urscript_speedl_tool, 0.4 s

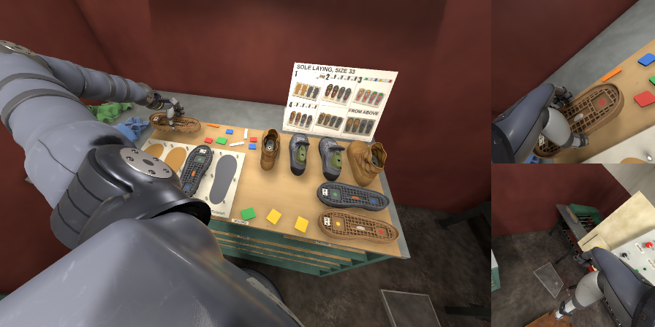R 561 277 -106, 0 100 0, 94 0 34, 96, tips 15 -12 123, 21 106 124, 4 106 125, -13 107 122, -28 104 102. L -309 546 647, 0 100 0, -22 0 -98, 73, tips 16 -2 125, 21 -89 125, 4 -91 125, -12 -94 121, -28 -85 109. Base. Head 45 53. Camera 641, 0 80 60, 100 0 0

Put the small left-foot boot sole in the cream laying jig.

speedl(in_tool([0.000, 0.000, 0.000, 0.00, 0.00, 0.00]), a=5) # right
rq_move(0) # right
set_thumb([0.000, 0.000, 0.000]) # right
set_index([0.000, 0.000, 0.000]) # right
set_middle([0.000, 0.000, 0.000]) # right
set_ring([0.000, 0.000, 0.000]) # right
set_little([0.000, 0.000, 0.000]) # right
speedl(in_tool([-0.013, 0.041, -0.007, 0.00, -0.01, 0.28]), a=5) # left
rq_move(101) # left
set_thumb([0.000, 0.000, 0.000]) # left
set_index([0.000, 0.000, 0.000]) # left
set_middle([0.000, 0.000, 0.000]) # left
set_ring([0.000, 0.000, 0.000]) # left
set_little([0.000, 0.000, 0.000]) # left
set_base([0.000, 0.000, 0.000])
set_head([0.00, 0.00])
